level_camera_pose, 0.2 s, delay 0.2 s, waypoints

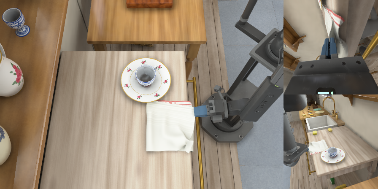R 202 1008 364, -97 24 -2, 24 97 1, 2. Camera 1039, -2 92 40, 100 2 0
R551752341403524498524597501002

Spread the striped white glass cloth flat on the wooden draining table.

R550750341403525497525597501000
